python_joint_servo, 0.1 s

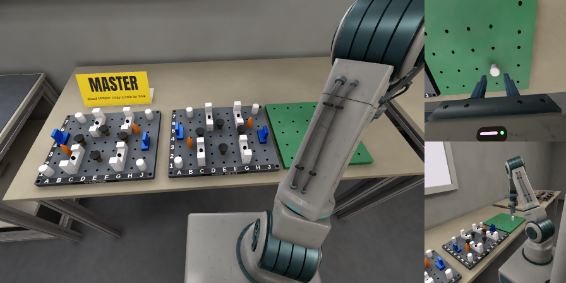R joints 17 30 -32 103 20 53 -61, 434 -328 103, 1 0 -100, 5 -100 0, 37. Torso joints 496. Base. Head -1 54. Camera -4 149 647, 58 -1 -81, -1 -100 0
arm.servo_j([0.294, 0.518, -0.562, 1.801, 0.348, 0.920, -1.060])
arm.gripper.move(0.037)
torso.move(0.496)
base.move(0.000, 0.000, 0.000)
head.move(-0.015, 0.951)

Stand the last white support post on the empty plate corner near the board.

arm.servo_j([0.297, 0.524, -0.558, 1.804, 0.352, 0.911, -1.063])
head.move(-0.017, 0.949)
